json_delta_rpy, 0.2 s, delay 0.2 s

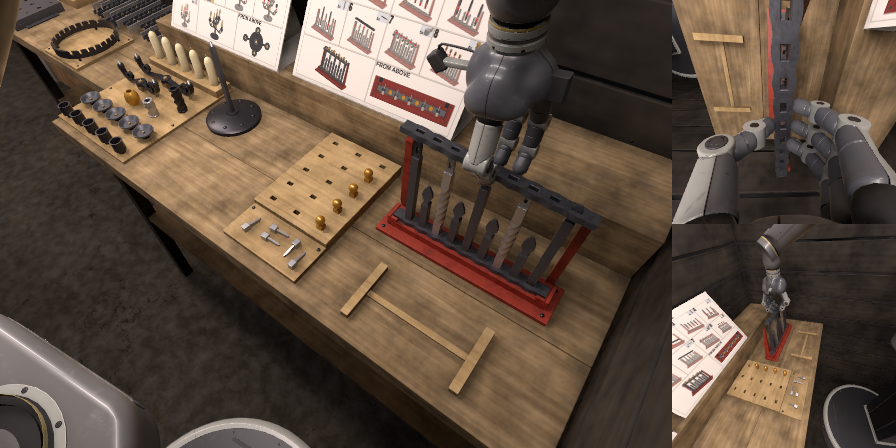R 640 -277 250, 3 -11 -99, 98 -19 5, 20, tips 0 -24 176, 30 19 178, 0 20 178, -30 15 176. Base. Camera 170 -303 668, 52 33 -79, 47 -88 -6

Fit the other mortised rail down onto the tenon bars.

{"arm": {"position": {"x": -0.4, "y": 1.6, "z": -3.3}, "rotation": {"roll": -2.8, "pitch": -1.6, "yaw": -0.7}, "grip": 0.00, "index": {"index_x": 0.0, "index_y": -1.4, "index_z": -0.7}}}
